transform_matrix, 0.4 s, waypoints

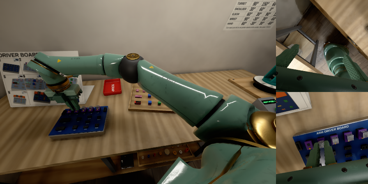R 598 10 73, 0 0 -100, -53 -85 0, 12. L 452 359 237, 0 0 -100, 0 -100 0, 110. Base. Head -38 40. Camera 181 -52 415, 61 -47 -64, -61 -79 0
right matrix: 0.846 -0.533 -0.002 0.598 -0.533 -0.846 -0.001 0.010 -0.001 0.002 -1.000 0.073; gripper: 0.012
left matrix: 1.000 0.001 -0.001 0.452 0.001 -1.000 0.000 0.359 -0.001 0.000 -1.000 0.237; gripper: 0.110
base: 0.000 0.000 0.000
head: -0.657 0.696

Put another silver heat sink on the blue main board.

right matrix: 0.845 -0.534 -0.001 0.598 -0.534 -0.845 -0.001 0.009 0.000 0.002 -1.000 0.072; gripper: 0.000
left matrix: 1.000 0.001 0.000 0.452 0.001 -1.000 0.000 0.359 0.000 0.000 -1.000 0.237
